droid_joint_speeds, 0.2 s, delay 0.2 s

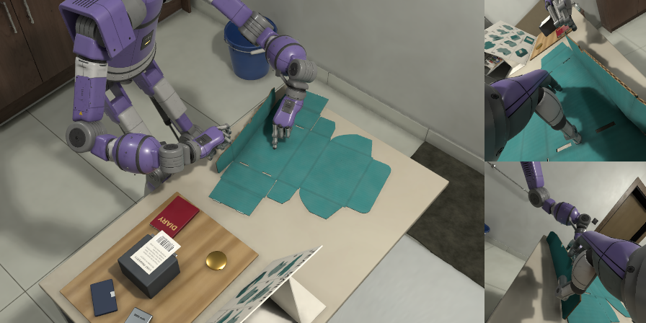R joints 36 38 -13 101 102 -68 -70, 438 -123 864, 11 52 -85, 16 83 53, 30, tips 16 16 107, 16 78 108, 6 44 75, -10 40 66. L joints 66 20 -35 77 66 -79 -55, 539 61 812, 2 0 -100, -13 99 0, 72, tips 15 13 123, 12 -104 124, 6 -44 73, -10 -41 65. Torso joints 424. Base. Camera 1220 -1008 2246, -39 49 -78, 80 60 -3

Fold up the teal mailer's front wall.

[0.00, 0.00, 0.00, -0.01, 0.00, -0.01, -0.01, 0.69, 0.000, 0.000, 0.000, 0.000, 0.000, 0.000, 0.000, 0.000, 0.000, 0.000, 0.000, 0.000, 0.00, 0.00, 0.00, 0.00, 0.00, 0.00, 0.00, 0.41, 0.000, 0.000, 0.000, 0.000, 0.000, 0.000, 0.000, 0.000, 0.000, 0.000, 0.000, 0.000, 0.000, 0.000, 0.000, 0.00]
